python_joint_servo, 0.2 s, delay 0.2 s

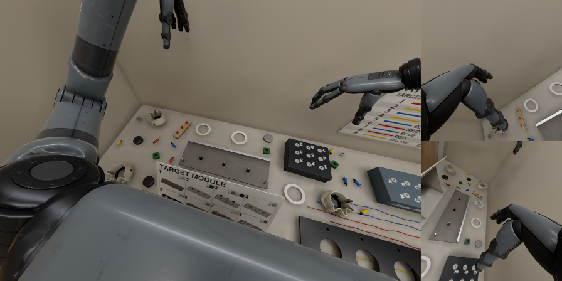R joints 31 62 -2 114 97 -92 -26, 519 -251 391, 0 0 -100, 34 94 0, 96, tips 17 -13 122, 29 106 123, 6 107 125, -18 107 121. L joints 50 54 -5 119 59 -114 42, 547 261 526, 0 0 -100, -100 0 0, 96, tips 17 13 122, 29 -106 123, 6 -107 125, -18 -107 121. Torso joints 764. Base. Head 17 57. Camera 117 21 705, 52 16 -84, 29 -96 0
right.servo_j([0.532, 1.074, -0.037, 1.984, 1.699, -1.611, -0.459])
right.gripper.move(0.096)
right.move_thumb(0.017, -0.013, 0.122)
right.move_index(0.029, 0.106, 0.123)
right.move_middle(0.006, 0.107, 0.125)
right.move_ring(-0.018, 0.107, 0.121)
left.servo_j([0.869, 0.951, -0.095, 2.083, 1.022, -1.990, 0.727])
left.gripper.move(0.096)
left.move_thumb(0.017, 0.013, 0.122)
left.move_index(0.029, -0.106, 0.123)
left.move_middle(0.006, -0.107, 0.125)
left.move_ring(-0.018, -0.107, 0.121)
torso.move(0.764)
base.move(0.000, 0.000, 0.000)
head.move(0.299, 1.000)

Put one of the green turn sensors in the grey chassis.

right.servo_j([0.544, 1.072, -0.032, 1.981, 1.703, -1.621, -0.453])
left.servo_j([0.883, 0.950, -0.094, 2.076, 1.027, -1.999, 0.726])
torso.move(0.750)
base.move(0.000, 0.000, 0.001)
